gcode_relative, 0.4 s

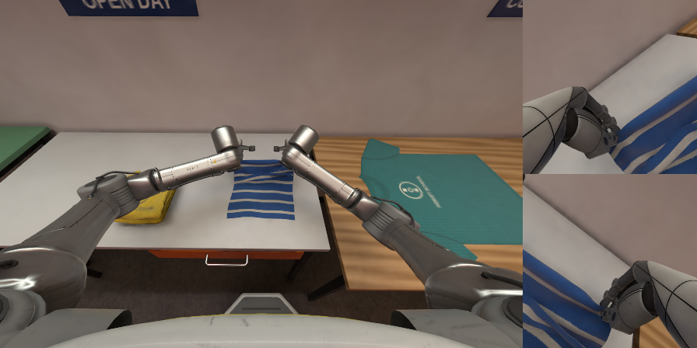R 692 -119 926, 0 0 -100, 100 0 0, 0, tips 18 47 132, 26 60 135, 7 59 135, -11 55 132. L 692 102 926, 0 0 -100, -100 -1 0, 0, tips 19 -49 132, 26 -60 136, 6 -58 135, -11 -54 132. Base. Head 0 50. Camera 134 0 1501, 64 0 -77, 0 -100 0

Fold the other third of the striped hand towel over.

T1 G91 G1 X-15.3 Y-0.3 Z40.5
T1 M100 (thumb) -0.1 1.3 -0.2
T2 G91 G1 X-15.7 Y0.6 Z41.0
